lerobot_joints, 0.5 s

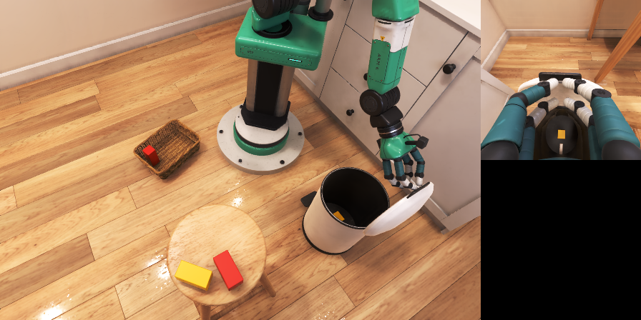R joints -48 51 111 -1 -33 91, 491 487 601, 51 58 -63, 75 -66 0, 5, tips 18 -11 147, 18 10 146, -18 11 146, -18 -11 147. Torso joints 531. Camera 980 121 1300, -52 -12 -84, -26 97 2
{"j1.pos": -48.3, "j2.pos": 51.3, "j3.pos": 110.6, "j4.pos": -1.0, "j5.pos": -32.6, "j6.pos": 90.7, "grip.pos": 4, "thumb_x.pos": 18.4, "thumb_y.pos": -11.2, "thumb_z.pos": 146.9, "index_x.pos": 18.4, "index_y.pos": 10.3, "index_z.pos": 146.5, "middle_x.pos": -18.4, "middle_y.pos": 11.3, "middle_z.pos": 146.4, "ring_x.pos": -18.4, "ring_y.pos": -11.2, "ring_z.pos": 146.8, "t1.pos": 530.8}

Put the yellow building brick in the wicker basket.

{"j1.pos": -48.3, "j2.pos": 52.6, "j3.pos": 105.2, "j4.pos": -0.8, "j5.pos": -27.8, "j6.pos": 90.7, "grip.pos": 5, "thumb_x.pos": 18.4, "thumb_y.pos": -11.0, "thumb_z.pos": 146.8, "index_x.pos": 18.4, "index_y.pos": 10.4, "index_z.pos": 146.6, "middle_x.pos": -18.4, "middle_y.pos": 11.9, "middle_z.pos": 147.2, "ring_x.pos": -18.4, "ring_y.pos": -11.8, "ring_z.pos": 146.9, "t1.pos": 530.8}
